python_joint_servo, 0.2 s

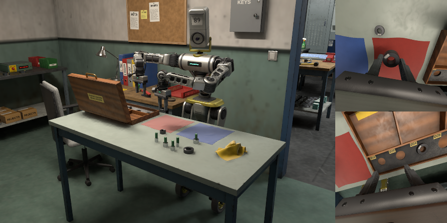R joints 104 73 -103 123 -87 88 -126, 358 -297 172, 0 0 -100, -8 -100 0, 68. L joints 74 11 -70 78 70 -103 52, 486 20 141, 0 0 -100, -17 -98 0, 43. Torso joints 466. Base. Camera 1838 1165 680, -74 -60 -30, -63 78 -1
right.servo_j([1.810, 1.280, -1.797, 2.141, -1.512, 1.530, -2.204])
right.gripper.move(0.068)
left.servo_j([1.289, 0.189, -1.217, 1.355, 1.227, -1.793, 0.902])
left.gripper.move(0.043)
torso.move(0.466)
base.move(0.000, 0.000, 0.000)

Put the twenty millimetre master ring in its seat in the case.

right.servo_j([1.810, 1.283, -1.797, 2.142, -1.512, 1.530, -2.206])
left.servo_j([1.290, 0.188, -1.216, 1.356, 1.228, -1.794, 0.904])
left.gripper.move(0.033)
base.move(0.000, 0.000, -0.026)
